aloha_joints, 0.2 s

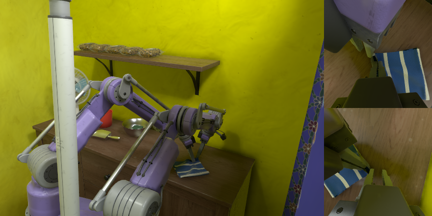R joints -4 62 107 15 87 -96, 675 -68 826, -5 27 -96, 99 15 -1, 24. L joints -17 48 126 9 68 -30, 620 -59 818, 24 -24 -94, -71 -71 0, 3. Torso joints 327. Camera -427 -512 1508, 80 50 -34, 53 -85 2
[-0.296, 0.833, 2.195, 0.150, 1.191, -0.526, 0.03, -0.064, 1.088, 1.862, 0.268, 1.524, -1.670, 0.30, 0.327]

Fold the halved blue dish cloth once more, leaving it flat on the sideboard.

[-0.296, 0.836, 2.196, 0.150, 1.192, -0.526, 0.05, -0.029, 1.031, 1.853, 0.241, 1.505, -1.564, 0.35, 0.327]
